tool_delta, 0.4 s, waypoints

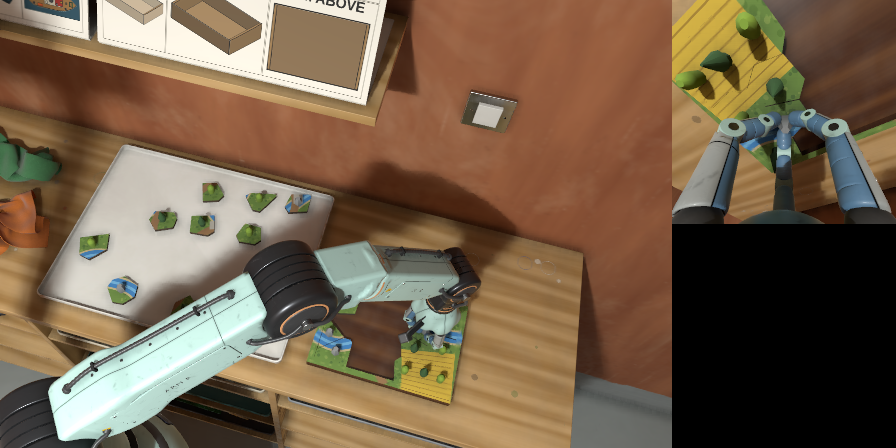R 236 1164 457, -1 100 0, -22 0 98, 12, tips 0 -12 146, 12 8 147, -13 8 146. Base. Camera 1200, 4 85 52, 100 -4 0

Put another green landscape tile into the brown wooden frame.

R500500502500500500510t500494499i505503499m495502500 B500500500
